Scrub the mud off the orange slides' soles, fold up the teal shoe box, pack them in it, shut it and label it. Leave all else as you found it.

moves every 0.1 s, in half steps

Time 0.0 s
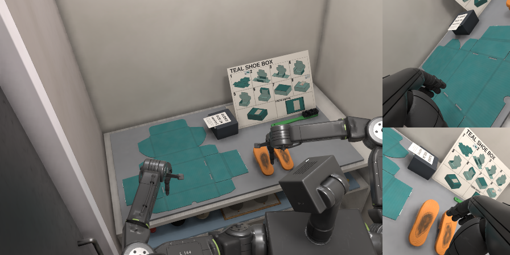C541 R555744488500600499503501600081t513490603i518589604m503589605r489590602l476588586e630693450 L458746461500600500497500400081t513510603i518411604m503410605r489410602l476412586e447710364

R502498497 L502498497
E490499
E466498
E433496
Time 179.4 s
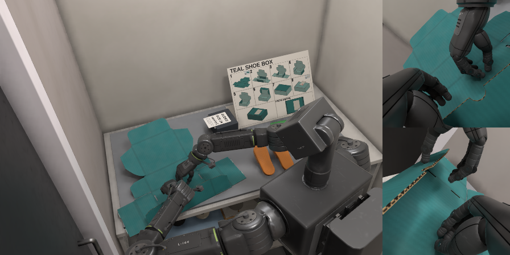C541 R470790494494600497408493461004t512531604i517548605m504548606r490549602l477550592e566737500 L460779471493599513547515413041t514491605i517437605m504437605r490436602l477434592e448726374

L491514517497500500500
L489516515497500500500
L491518517t500493499
L492520515499500499500t499494499
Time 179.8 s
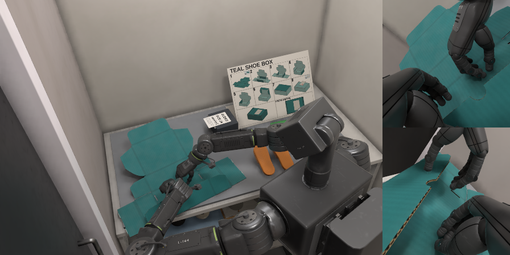C541 R470790494494600497408493461004t512531604i517548605m504548606r490549602l477550592e566737500 L458781473494599511547513413042t514491605i517437605m504437605r490436602l477434592e448727377

Rt505497501 L494520514497500497500
L492520512
L493520510t499490500
Lt500489500
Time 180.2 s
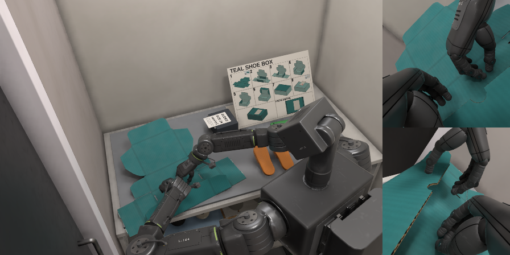C541 R470790493494600497408493461004t512532604i517548605m504548606r490549602l477550592e566737500 L458782475496599509547510412045t513495604i517437605m504437605r490436602l477434592e448728379

Lt500487500
Rt506496501
Lt500485500
Lt500484500
Rt506495502 Lt500483500
Lt500482500
Rt507495502 Lt500481500
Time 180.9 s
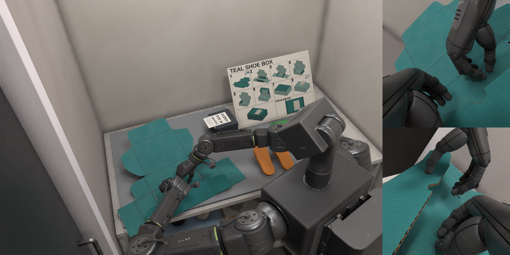C541 R470790493494600497408493461003t512532604i517548605m504548606r490549602l477550592e566737500 L458782475496600509547509412046t512496604i517437605m504437605r490436602l477434592e448728380

Lt500481500
Lt500481500
Rt507494501 Lt500481500
hold
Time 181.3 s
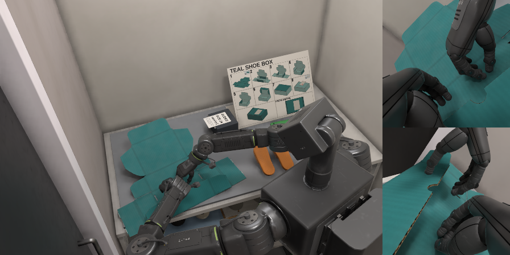C541 R470789493494600497408493461004t513532604i517548605m504548606r490549602l477550592e566737500 L458782475496600509547509412045t512495605i517437605m504437605r490436602l477434592e448728380

Lt500480499
hold
hold
Lt500479499
Rt506494502
Lt500479498
Lt500478498
Rt505494501
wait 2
Lt501478498
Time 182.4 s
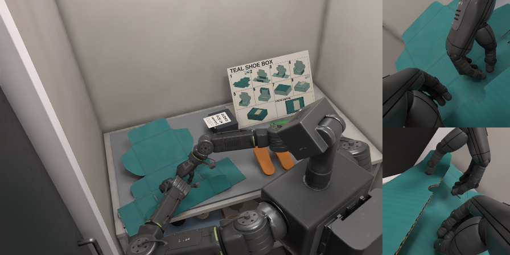C541 R470790493494600497408493461004t513531604i517548605m504548606r490549602l477550592e566737500 L458782475496600509547509412044t512494605i517437605m504437605r490436602l477434592e448728379

Rt504494502 L494514503
L497506497504500504500
L502496490507500505500t501479497
L506486483508500506500
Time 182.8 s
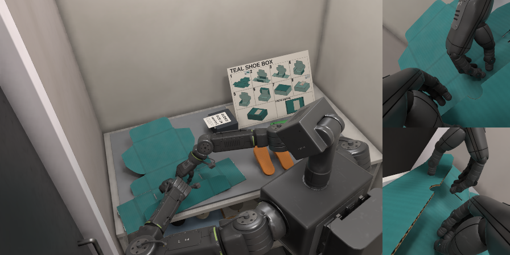C541 R470789494494600497408493461005t513531605i517548605m504548606r490549602l477550592e566737500 L458782474495599510547511413035t512485604i517437605m504437605r490436602l477434592e448727378

L512478475510500507500t502485498e500486470
L517476471508500506500t502491499
L521478467508500503500t501497500
L520484465508500503500t501502500
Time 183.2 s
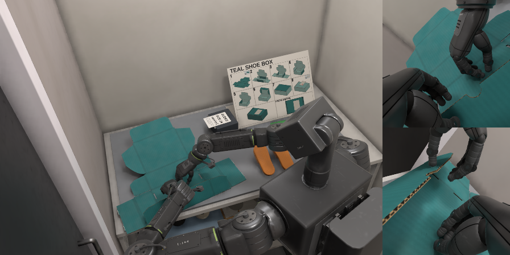C541 R470789494494600497408493461005t513530605i517548605m504548606r490549602l477550592e566737500 L460778469493599514547516413026t513476604i517437605m504437605r490436602l477434592e448725373

L521490464507500505500t501505500
Rt503494501 L518494464507500505500t501508501
L518498467508500506500t501509501
Rt503495501 L515502469511500506500t500508501
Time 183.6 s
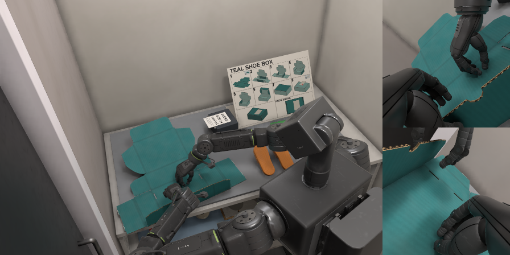C541 R470790494494600497408493461005t513530604i517548605m504548606r490549602l477550592e566737500 L463777464490598519546522414035t514485604i517437605m504437605r490436602l477434592e449724367

L517504471511500506500t500507500
L516502477510500505500t499504500
L513502482508500503500t499501500
L509500489t499498500
